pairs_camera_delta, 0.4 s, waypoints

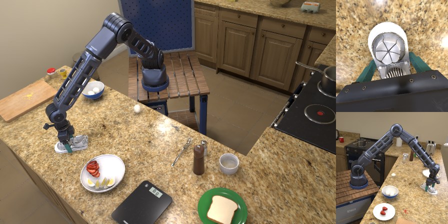R -522 170 1427, 7 74 67, -19 -65 74, 89. Camera 1965, -8 -74 -67

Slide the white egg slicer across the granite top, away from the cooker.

position x=+0 y=+0 z=+0 grip=+21
